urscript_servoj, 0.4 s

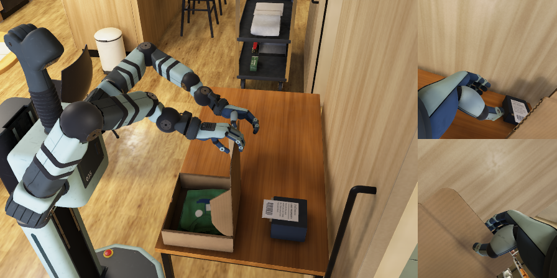R joints 146 -8 61 98 65 19 14, 556 60 1141, 57 1 -82, 82 2 57, 36, tips 13 15 104, 18 63 105, 4 64 105, -11 64 103. L joints 135 73 39 116 11 14 -2, 574 256 1042, 45 -78 -43, -86 -51 1, 50, tips 13 -8 104, 17 -70 105, 4 -71 105, -11 -71 102. Torso joints 692. Base. Camera 670 -749 1869, -17 74 -65, 98 19 -4
servoj([2.5538, -0.1323, 1.0727, 1.7082, 1.1268, 0.3313, 0.2523]) # right
rq_move(142) # right
set_thumb([0.013, 0.015, 0.104]) # right
set_index([0.018, 0.063, 0.105]) # right
set_middle([0.004, 0.064, 0.105]) # right
set_ring([-0.011, 0.064, 0.103]) # right
servoj([2.3475, 1.2781, 0.6827, 2.0237, 0.1996, 0.2523, -0.0381]) # left
rq_move(97) # left
set_thumb([0.013, -0.008, 0.104]) # left
set_index([0.017, -0.070, 0.105]) # left
set_middle([0.004, -0.071, 0.105]) # left
set_ring([-0.011, -0.071, 0.102]) # left
set_torso([0.692])
set_base([0.000, 0.000, 0.0000])

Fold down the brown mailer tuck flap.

servoj([2.5538, -0.1284, 1.0709, 1.7209, 1.1229, 0.3444, 0.2574]) # right
rq_move(175) # right
set_thumb([0.013, 0.021, 0.104]) # right
set_index([0.018, 0.057, 0.105]) # right
set_middle([0.004, 0.057, 0.105]) # right
set_ring([-0.011, 0.056, 0.103]) # right
servoj([2.3478, 1.2785, 0.6824, 2.0231, 0.1995, 0.2514, -0.0394]) # left
rq_move(98) # left
set_thumb([0.012, -0.008, 0.104]) # left
set_base([0.000, 0.000, 0.0001])
